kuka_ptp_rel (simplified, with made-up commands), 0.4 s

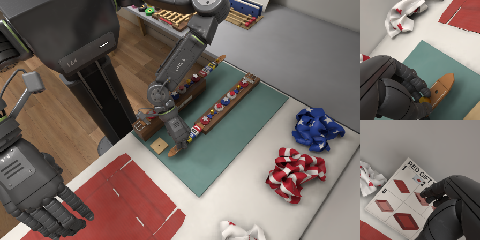R joints 129 48 -110 96 89 -72 48, 572 -221 400, 0 0 -100, 100 0 0, 81, tips 13 -10 103, 18 89 104, 3 89 105, -11 90 102, -24 88 86. L joints 94 24 -128 115 34 -62 109, 470 48 51, 0 1 -100, -99 14 0, 6, tips 12 -31 104, 20 -48 105, 5 -50 105, -9 -36 47, -18 -35 43. Torso joints 735. Base. Camera 772 -135 723, -46 31 -83, 67 74 -9

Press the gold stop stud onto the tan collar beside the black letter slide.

R: PTP_REL {A1 0.10, A2 0.12, A3 0.01, A4 0.24, A5 -0.03, A6 -0.05, A7 0.12}
L: PTP_REL {A1 0.70, A2 0.33, A3 0.36, A4 0.75, A5 0.67, A6 -0.35, A7 -0.33}
L: GRIP(0.0)
L: SET_thumb({thumb_x -0.7, thumb_y 3.7, thumb_z 1.2})
L: SET_index({index_x 0.5, index_y -1.6, index_z 1.1})
L: SET_middle({middle_x 0.0, middle_y -1.1, middle_z 0.3})
L: SET_ring({ring_x 0.1, ring_y 1.4, ring_z 3.5})
L: SET_little({little_x 0.7, little_y 1.2, little_z 3.1})
